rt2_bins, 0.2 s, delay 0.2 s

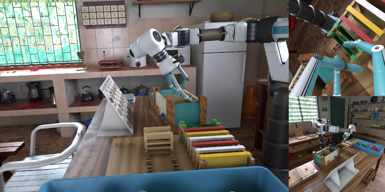R 500 -86 245, -54 17 -82, 82 -13 -56, 54, tips 0 52 156, 21 12 200, -21 12 200. Base. Camera 1018 671 496, -36 -90 -26, -92 38 -4

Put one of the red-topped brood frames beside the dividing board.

0 126 134 122 123 117 94 199 128 118 131 129 129 128 127 129 128 128 128 128
